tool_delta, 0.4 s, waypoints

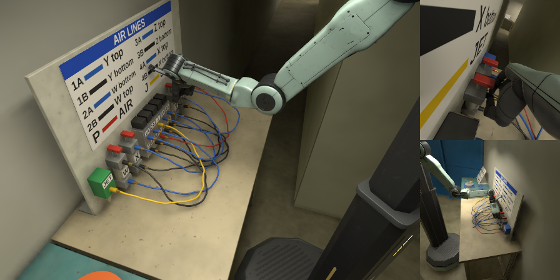R -136 628 998, -23 97 11, 42 0 91, 1, tips 20 42 128, 24 70 131, 8 54 76, -14 51 68. Base. Camera 762, 0 66 76, 100 0 0

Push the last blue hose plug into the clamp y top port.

R501500501500500500511t501493500i499508499m500498508r500499506 B500500500
